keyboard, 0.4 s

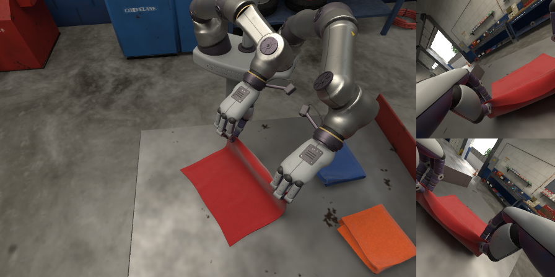R 55 590 469, -11 99 -10, -74 -15 -66, 2, tips 18 42 135, 23 61 137, 5 61 137, -12 57 134. L 163 590 295, -17 97 -17, 73 24 64, 2, tips 17 -44 134, 23 -62 137, 6 -62 137, -12 -58 134. Camera 1555, -2 79 61, 100 3 0

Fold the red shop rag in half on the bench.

R> a67 f13 s40 k3 q3 j3 x2 L> a66 f13 s38 k5 q3 j6 x2 index 0 1 0 middle 0 1 0
